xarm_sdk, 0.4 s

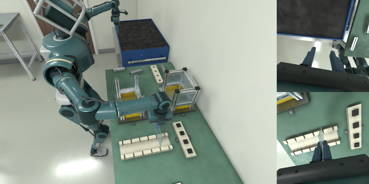R 521 -433 144, 0 0 -100, 100 6 0, 5. L 312 467 261, 1 2 -100, -2 -100 -2, 43. Base. Camera 382 -852 857, 6 69 -73, 100 -8 0
right.set_servo_cartesian([521.4, -433.2, 144.4, 179.8, 0.0, 93.6])
right.set_gripper_position(35)
left.set_servo_cartesian([312.5, 467.2, 260.6, -179.1, -0.3, -0.9])
left.set_gripper_position(331)
base.move(0.0, 0.0, 0.0)

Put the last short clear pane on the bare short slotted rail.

right.set_servo_cartesian([501.7, -378.2, 220.9, 180.1, 0.0, 80.0])
right.set_gripper_position(0)
left.set_servo_cartesian([312.3, 467.3, 260.8, -179.1, -0.3, -0.9])
